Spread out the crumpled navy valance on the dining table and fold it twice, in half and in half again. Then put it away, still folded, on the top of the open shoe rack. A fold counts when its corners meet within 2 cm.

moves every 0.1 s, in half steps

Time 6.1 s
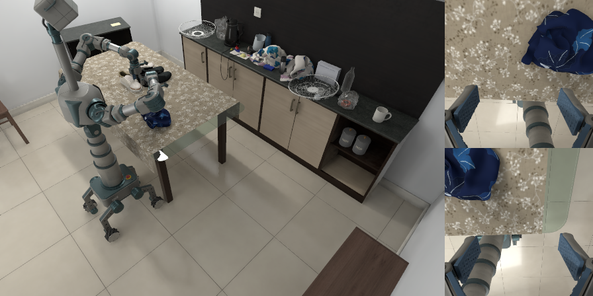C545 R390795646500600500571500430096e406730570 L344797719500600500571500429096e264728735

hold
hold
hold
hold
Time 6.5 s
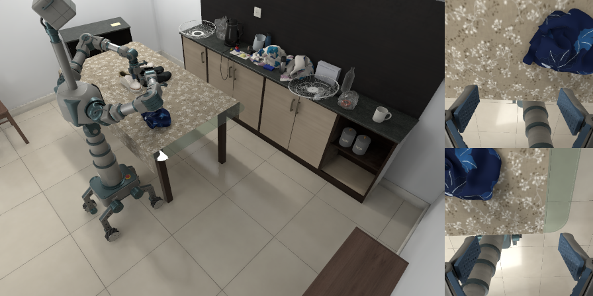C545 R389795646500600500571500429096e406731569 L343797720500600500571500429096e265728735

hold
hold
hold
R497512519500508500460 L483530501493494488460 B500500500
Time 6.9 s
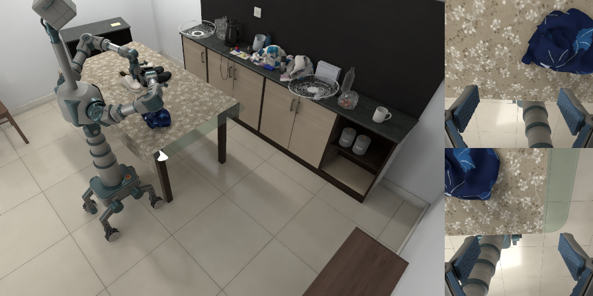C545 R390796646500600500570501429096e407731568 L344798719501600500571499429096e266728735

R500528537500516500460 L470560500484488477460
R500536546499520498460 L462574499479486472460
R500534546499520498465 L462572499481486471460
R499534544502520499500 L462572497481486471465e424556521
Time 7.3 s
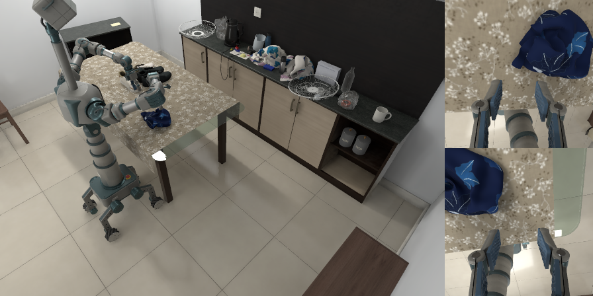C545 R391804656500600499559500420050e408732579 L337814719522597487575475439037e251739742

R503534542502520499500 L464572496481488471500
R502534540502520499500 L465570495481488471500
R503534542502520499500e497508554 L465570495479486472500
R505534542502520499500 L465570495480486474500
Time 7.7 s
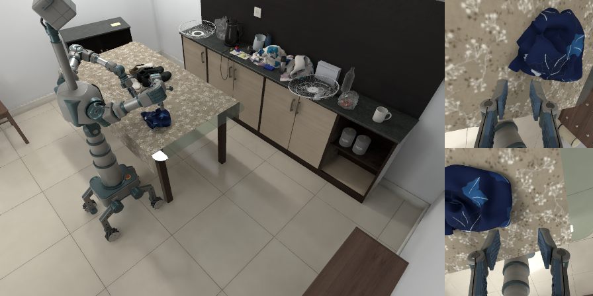C545 R392812665500600500546500411050e408734589 L330830718543587477573451452030e234752744

R503534542502520499500 L466570497482486473500
R502536540502520499500 L466570497481486471500
R504534540502520499500 L466570497481486471500
R504534540500520500500 L466570497481486471500
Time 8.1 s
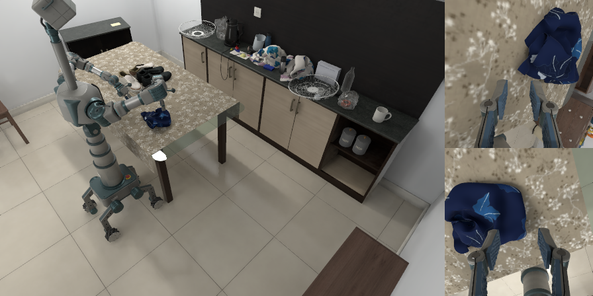C545 R393820675500600500532500405050e407738600 L323845718562573471565431467030e220766742

R503532538502518499500 L468564496483488475500
R503518523502512499500 L480538500491492484500
R502504506 L493512499498496494500
hold
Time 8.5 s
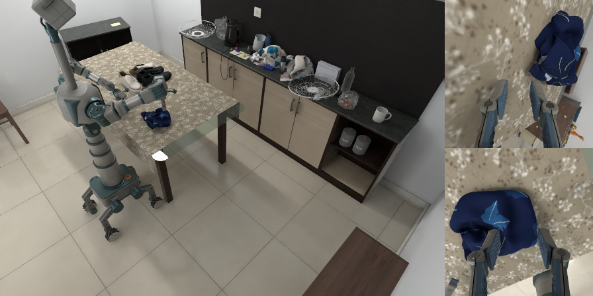C545 R393824679500600500525500403050e406741606 L319853718570564470559423475030e214774739

L500496496500500500500
L501496497
R498496496
hold
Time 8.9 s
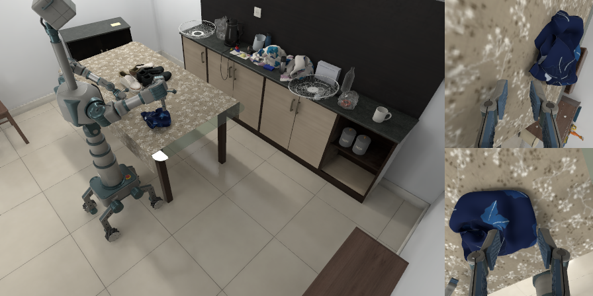C545 R393824679500600500525500403050e406741605 L319853718570564469559423475030e213774739

hold
L500494496
R500494496 L501492493
hold
L500496496
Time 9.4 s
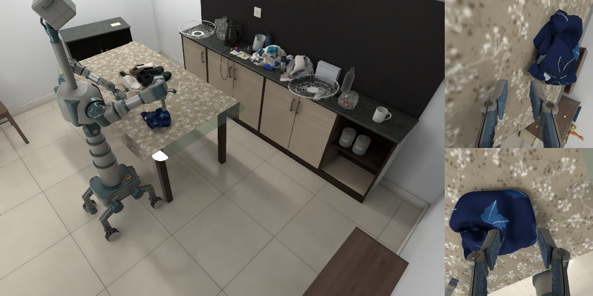C545 R393824679500600500525500403050e406740605 L319852718570564470559423475030e214774739

hold
hold
L518512486495506489500
L533524475489512479500
L535524474488512477500e505594481
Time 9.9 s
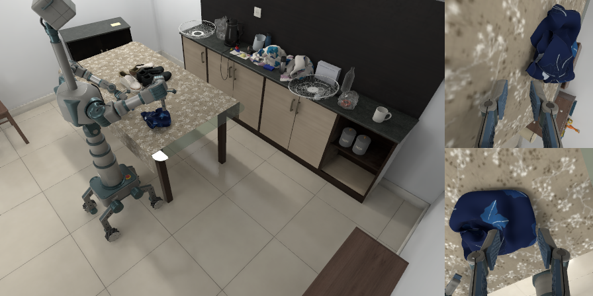C545 R393824679500600500525500403050e406740605 L323855715573558464552418475030e215782738

L528514479491510480500e496594469
R498496496 L524512481493508483500e490602456
L522514484494504485500e493598453
L525514483495502489500e506578463
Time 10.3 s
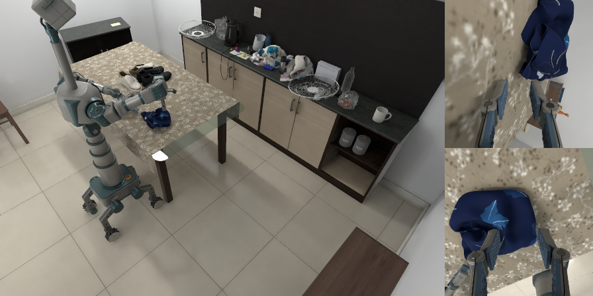C545 R393823679500600500525500403050e406740605 L328859712577546456540411478030e213802730

L533506481497502493500e520556476
L536500478e526540485
L534498479e526532489
L534496477e525526494
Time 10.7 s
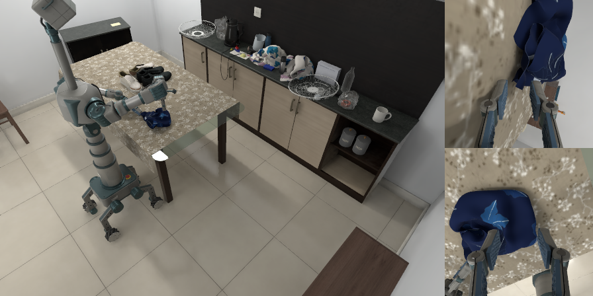C545 R393823679500600500525500403050e406740605 L335860708578542454537409479030e217811726

L526496480e523516499
L513496490e513506501
L503496497e506502499
Le503502501
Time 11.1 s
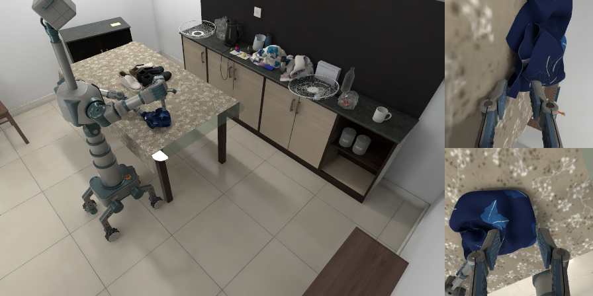C545 R393823679500600500526500403050e406740605 L339860706578543454537409479030e220813726

hold
hold
hold
hold
hold
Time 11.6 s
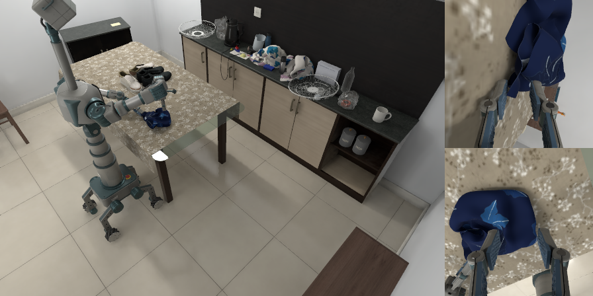C545 R393823679500600500525500403050e406740605 L339860706578543454537409479030e220813726

L499498498499500498470
hold
hold
hold
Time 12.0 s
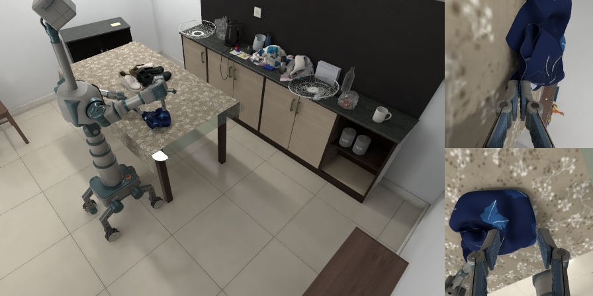C545 R393823679500600500525500403050e406740605 L339860706578542454536409479002e220814726

hold
hold
hold
hold
L470468517
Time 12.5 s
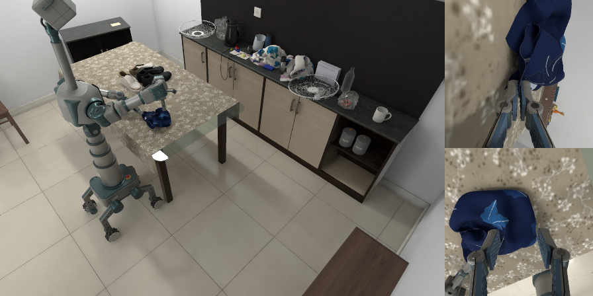C545 R393824679500600500525500403050e406740605 L338860706578542454536409479002e220814726

L444438537
L436424543
L442422538
L457412527
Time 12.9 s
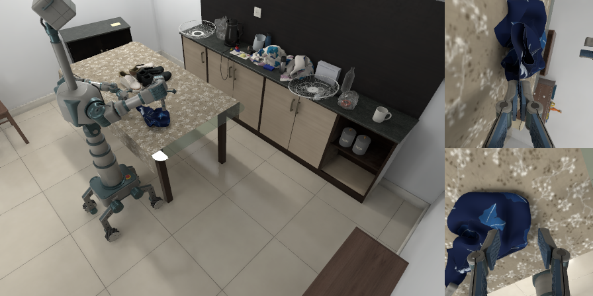C545 R393823679500600500525500403050e406740605 L325844715579542455537409479002e208801728

L475402517
L490394507e485440515
L497390499
L501392493
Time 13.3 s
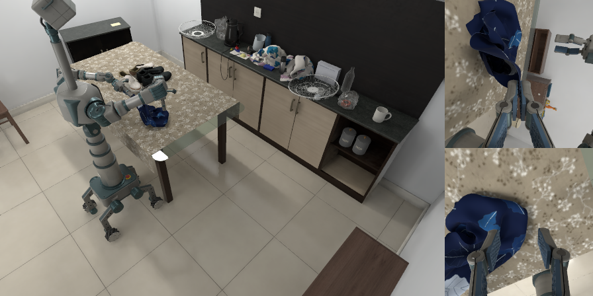C545 R393823679500600500525500403050e406740605 L323822717578542454537409479002e202788730

R500498500 L503398486500502500500
R496498517500498500500 L506408469500510500500
R490498539500496500500 L511420450500520500500
R488498557500496500500 L514432431499528498500
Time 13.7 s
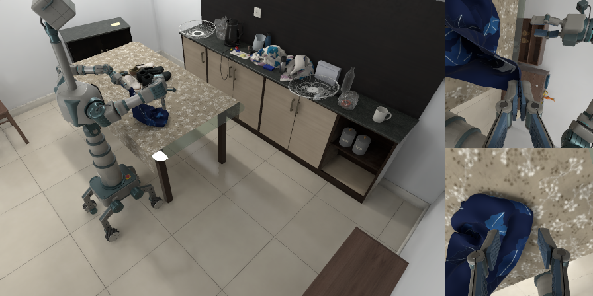C545 R392824685500600500527500404050e404741609 L325804709573543447535410475002e204783733

R488496568502494499500e472512566 L516440419499532498500
R485496572502494499500e466512569 L516446410500534500500
R485496572502494499500 L517448408500536500500
R482500571502494499500 L518448405499536498500e589520525
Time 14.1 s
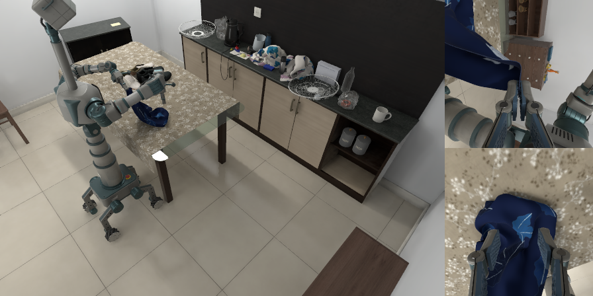C545 R389824701500600499531499405050e398744623 L328793690558542430527409467002e218789738

R477504568502494499500 L516450410500534500500
R465512565502492499500 L512452425498526501500
R453522559502490499500 L505456446497520503500
R438534554502486499500 L500460465497512503500
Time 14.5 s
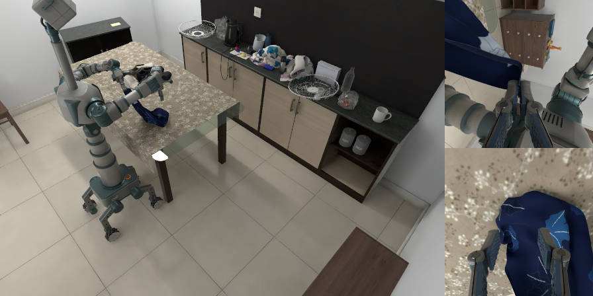C545 R381828715499600499537499407050e389750637 L330784676543542420523409464002e235790741

R428542550502484499500 L497464477498506505500
R421546544504484498500 L497466482496506506500
R421550534504484498500 L497466484496506506500
R425556512501486497500 L499474487
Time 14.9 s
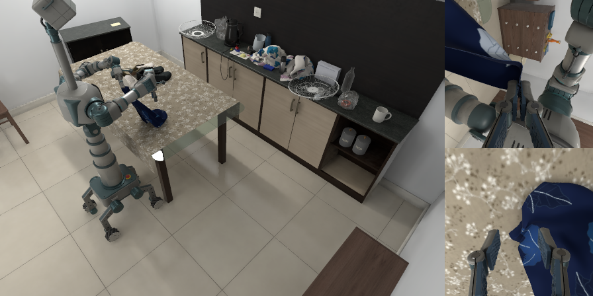C545 R364839724500600499548499412050e377759648 L330777673538542418525410465002e241787743

R427560492499488498500 L500484489498502501500
R430560473499490498500e477520516 L499490492
R436558462497492499500 L500494496500500500500
R462534473
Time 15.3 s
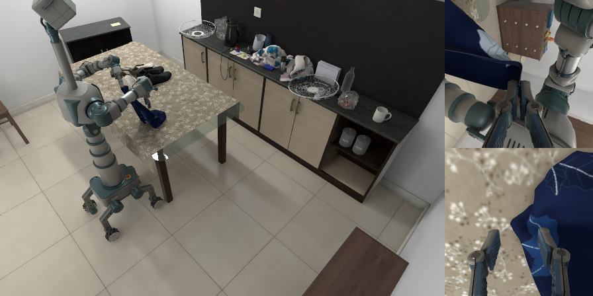C545 R350852719502600497554497416050e372763651 L330776673538542417525409466002e242787743

R486510488500498500500
hold
hold
hold
hold
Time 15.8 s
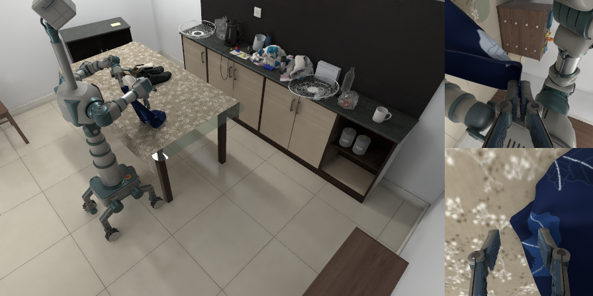C545 R350853719502600497554497416050e372764651 L330776673538542417525409466002e242787743

R499538494
R498572490
R496566491
R498536496
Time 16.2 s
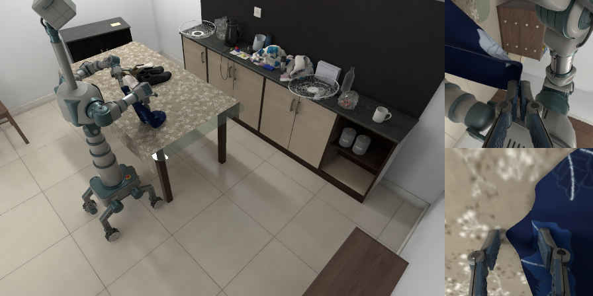C545 R349865718501600497554497416050e370772652 L330776673538542417525410466002e242787743

R499514498e495524498
hold
hold
hold
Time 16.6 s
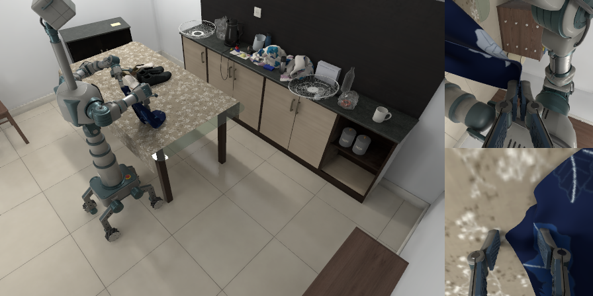C545 R349865718501600497554497416050e370774652 L330776673538542418525410466002e242787743

hold
R500500496500500500460
R500500496500500500460
R498500496500500500460
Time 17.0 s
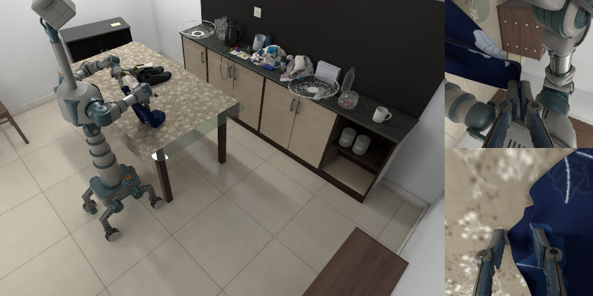C545 R349865718501600497554497416029e371774652 L330776673538542418525410466002e242787743

R500502496500500500490
R499502498502500499491
R499502498502500499495
hold
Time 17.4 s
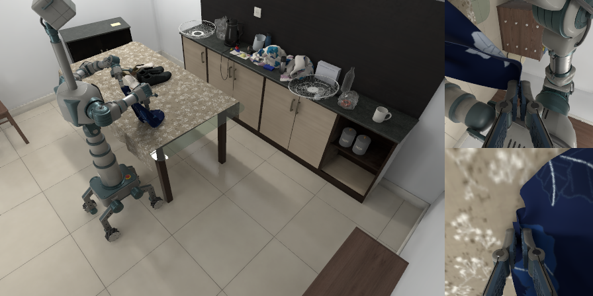C545 R350865718502600497554497416003e370773652 L330776673538542418525410466002e242787743

hold
hold
hold
hold
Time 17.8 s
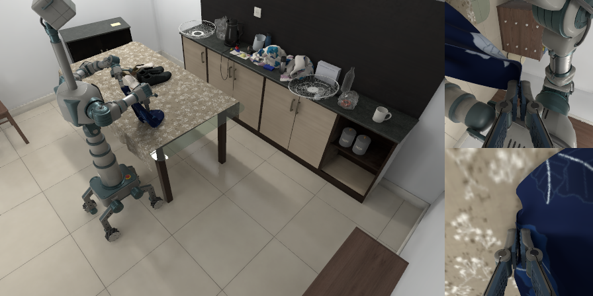C545 R349865718502600497554497416002e371773652 L330776673538542418525410466002e242787743

hold
hold
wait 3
R508462494503506503500 L490486522506496493500
R518428490506512504500 L484474544512494486500
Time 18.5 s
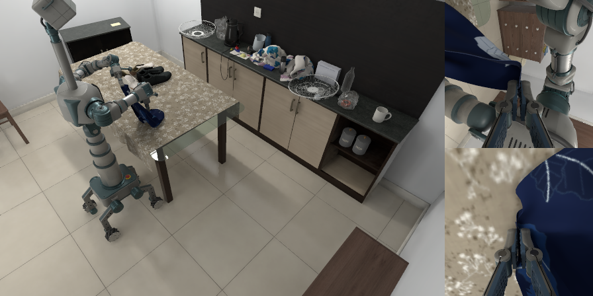C545 R351860718501600499552499414002e372771651 L328774677541543420523410464002e240786743

R514438492 L485478532
R504476494
hold
hold
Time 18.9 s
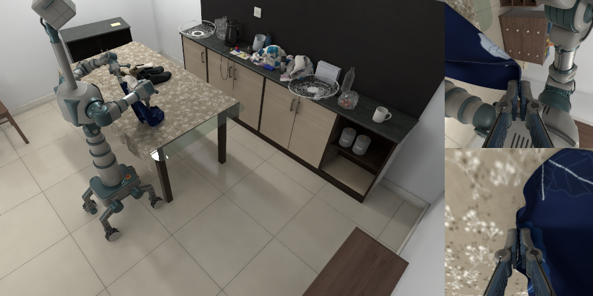C545 R352855717500600500550500413002e376766649 L327773679543543421521410462002e236785743

hold
hold
L500498496502498499500
L500498496
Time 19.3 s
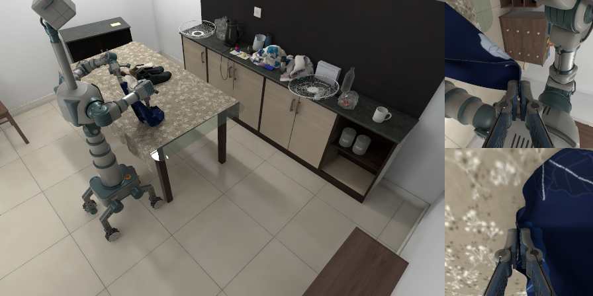C545 R352855717500600500550500413002e376766649 L327773679543544421521410462002e236784743

hold
hold
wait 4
R526458485500512500500 L491486519508498494500
R552422474500522500500 L481476543514496487500
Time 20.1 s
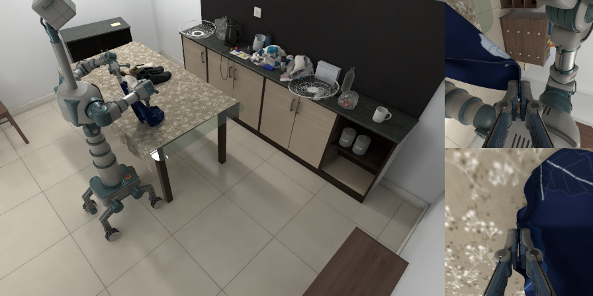C545 R354853716500600500547500412002e378764648 L327772681545545423520411460002e235784743

R563404469500526500500 L478470551518494486500e454474498
R560408468500526500500 L480472550520494485500e457474496
R561406470500526500500 L484470555522494484500
R560408472502526499500 L490472554522492486500
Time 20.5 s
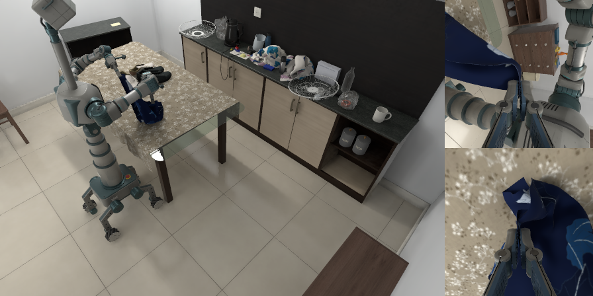C545 R367833710501600501530501405002e388751638 L322766693554549431512415449002e225778742

R556410474507526497500 L504474555525488487500
R552412474512526493500e521438452 L517474556530486489500
R549412473514526492500 L522472558530484489500
R550412474514524492500 L522472558530482489500
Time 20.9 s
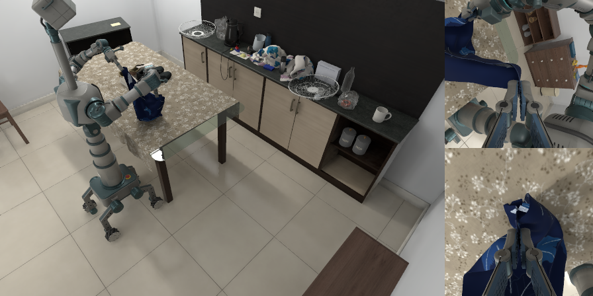C545 R378815705506599509511508401002e394737626 L325761706564556448511426434002e224774743

R548412475514524492500 L522474558532482489500
R548414475513526490500 L522474558532484489500
R548414475513526490500 L522472558530484489500
R548414475514524492500e500456454 L522472558530482489500e505482502
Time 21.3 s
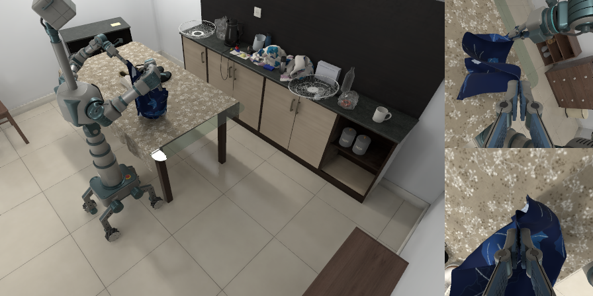C545 R389796700515597517494518402002e396727614 L330756719574560469514441421002e226771743

R549416477514524492500 L524472557531482487500
R548418480516524491500 L524474557532484489500
R549424488518524492500 L530476559533486495500
R554430494522520491500 L536478559533488501500
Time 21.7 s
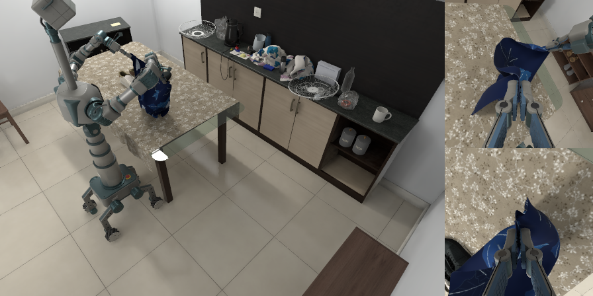C545 R399779697524594525478531407002e396719604 L335750733580559491520459411002e229767744

R557436502524518490500 L542480558533488506500
R558440508527518491500 L547482558534488507500
R557440511528516490500 L547482558536490508500
R557442511528516490500e498492481 L547482558536490508500
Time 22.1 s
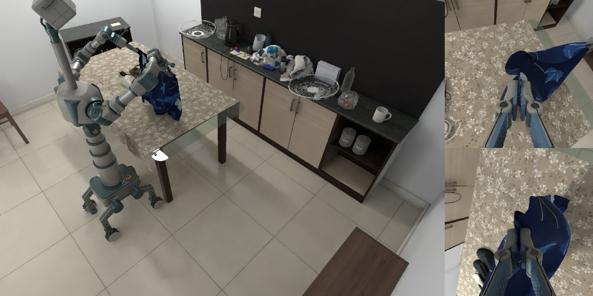C545 R412767698534586539469549418002e397717597 L344747746577562512528483406002e241763746

R557442511528516490500 L547482558534488509500
R554442510528516490500 L547482558534488509500
R556442509530516489500 L548482558535490511500
R557440511530516489500 L548482558535490511500
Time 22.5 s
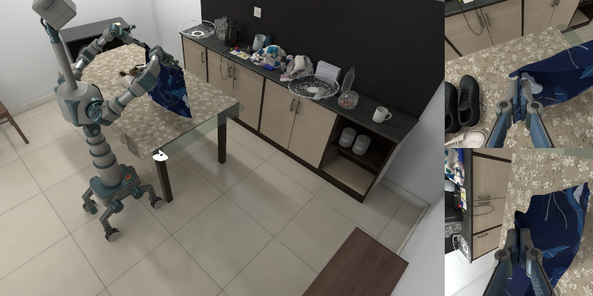C545 R424755701545574550464567435002e397715594 L355744760571563533536508407002e252757745

R557440511528516490500 L547480558536490508500
R557442511528516490500 L547480558536490508500
R554442510528516490500 L546480557534490509500
R551446509527516491500 L544482553534490507500
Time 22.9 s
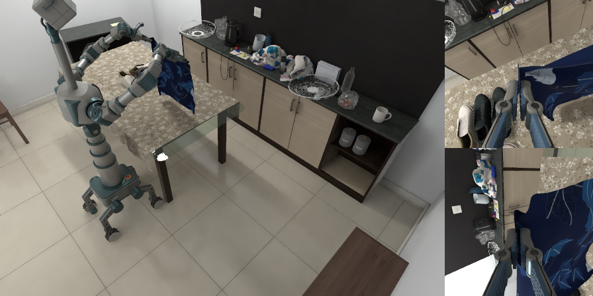C545 R436743704556559558462581454002e397715593 L365740773563557552540533415002e263752743

R532464504517510495500 L527488532521494504500
R508486499507504497500e496496506 L508494508509498501500
R497494497
hold
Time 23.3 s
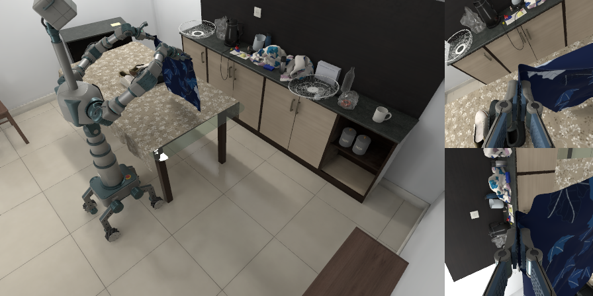C545 R441738705560553560462585463002e396714593 L369739777561553559542542420002e266750742

hold
L500498500501498502500
hold
R497498499 L498496496
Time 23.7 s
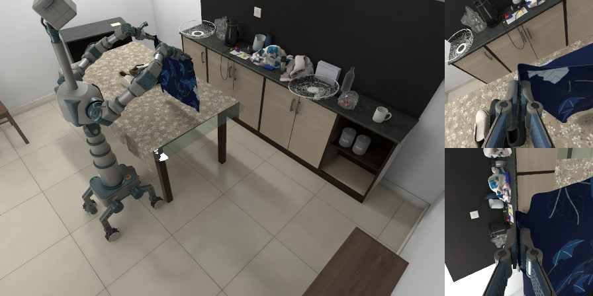C545 R441739705560553560462585463002e396714593 L369739778560553560542542420002e267750742

hold
hold
hold
R498498496
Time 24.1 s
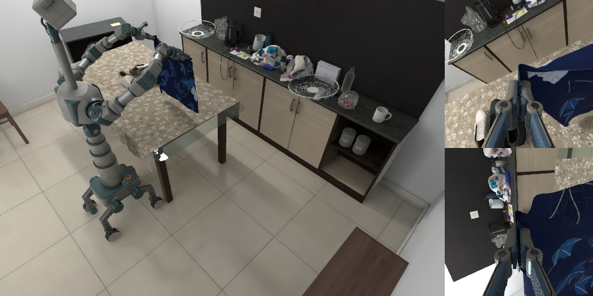C545 R441739705560553559462585463002e396715593 L369739777560553560542542420002e267750742

hold
hold
hold
hold
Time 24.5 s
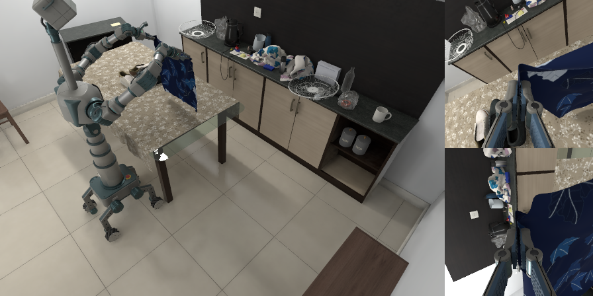C545 R441739705560553560462585463002e396715593 L369739777560553560542542420002e267750742

hold
hold
hold
hold
